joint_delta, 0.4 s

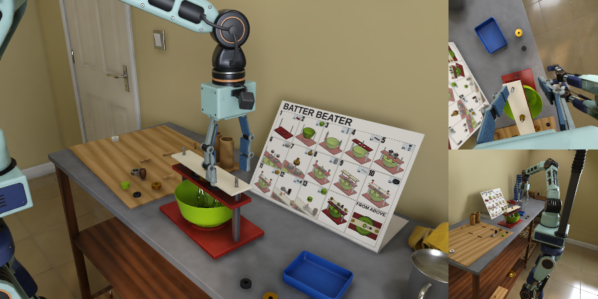R joints 68 38 33 81 -21 67 -117, 412 -415 230, 0 0 -100, -100 10 0, 78. Torso joints 435. Base. Camera -59 -905 559, 63 67 -39, 73 -68 0

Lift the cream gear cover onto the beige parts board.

R431450512584515468599500 B500500500
